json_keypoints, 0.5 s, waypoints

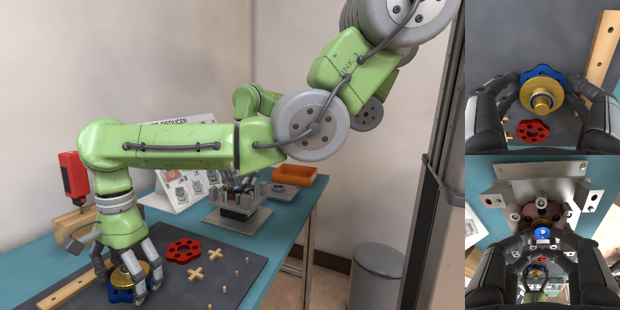R 362 23 92, 0 34 -94, -100 2 0, 22, tips 19 -18 146, 18 20 146, -18 6 142, -18 -6 142. L 408 349 15, 0 0 -100, 100 -1 0, 80, tips 18 48 147, 18 -48 147, -18 -48 147, -18 48 147. Base. Camera 47 582 350, 48 -84 -25, -87 -50 -2
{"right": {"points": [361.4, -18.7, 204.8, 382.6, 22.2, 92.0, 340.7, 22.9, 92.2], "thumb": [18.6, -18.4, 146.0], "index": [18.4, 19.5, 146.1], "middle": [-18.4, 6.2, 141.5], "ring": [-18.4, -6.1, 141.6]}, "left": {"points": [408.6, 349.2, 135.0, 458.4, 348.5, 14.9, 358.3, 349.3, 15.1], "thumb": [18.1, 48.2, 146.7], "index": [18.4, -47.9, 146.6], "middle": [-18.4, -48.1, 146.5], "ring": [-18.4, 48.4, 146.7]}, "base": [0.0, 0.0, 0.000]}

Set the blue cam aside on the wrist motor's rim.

{"right": {"points": [366.7, -24.3, 234.1, 380.9, 16.7, 121.4, 353.9, 17.4, 121.6], "thumb": [18.6, -4.9, 141.0], "index": [18.4, 0.6, 138.4], "middle": [-18.4, 0.6, 139.2], "ring": [-18.4, -0.6, 139.2]}, "left": {"points": [408.7, 349.3, 134.9, 458.7, 348.7, 14.8, 358.1, 349.4, 15.0], "thumb": [18.0, 48.4, 146.7], "index": [18.4, -48.4, 146.6], "middle": [-18.4, -47.7, 146.5], "ring": [-18.4, 48.0, 146.7]}}
